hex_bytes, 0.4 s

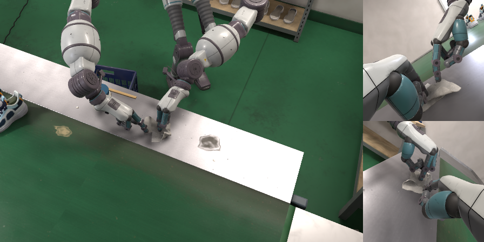R -176 1187 852, 9 99 -4, 90 -10 -42, 0, tips 44 96 117, 41 139 149, 8 50 80. L -32 1175 850, -19 88 -43, 36 47 80, 0, tips 30 -55 100, 25 -62 154, 8 -54 93. Camera 1997, 3 80 60, 100 -4 0

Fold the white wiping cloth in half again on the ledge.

7FF805811800800800FFF8008008007FF7E580980080080072686F7D0728800804FFF8008008008008107FF800800800
